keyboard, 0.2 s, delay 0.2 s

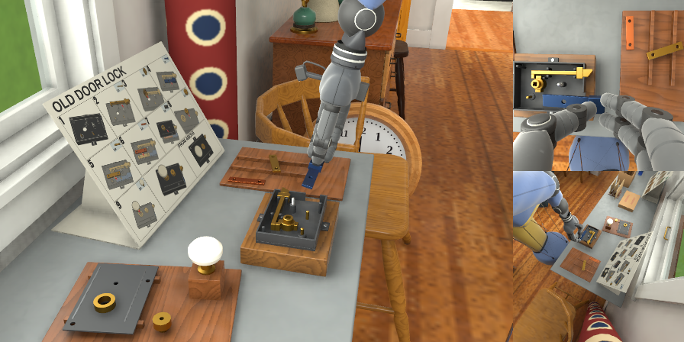R 122 448 908, -21 98 -1, 27 6 96, 4, tips 0 -14 177, 15 12 178, -15 12 178. Base. Camera 580, 0 47 88, 100 0 0

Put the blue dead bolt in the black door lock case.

> a1 f9 s5 x4
